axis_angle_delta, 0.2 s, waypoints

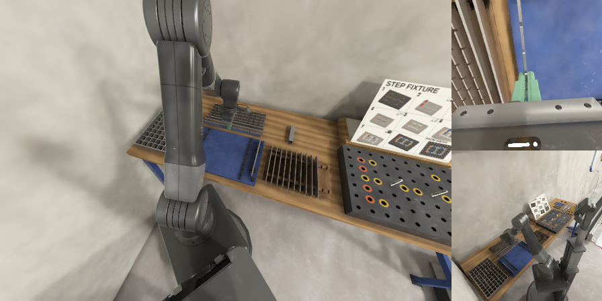R 377 -359 70, 2 1 -100, -65 76 -1, 2. Base. Head -32 54. Camera -107 -40 659, 50 -30 -81, -52 -85 0

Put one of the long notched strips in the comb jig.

position: -1.5 1.8 -0.2; rotation: 0.73 0.69 0.00 0.3; gripper: 0.0
base: 0.0 0.0 0.0
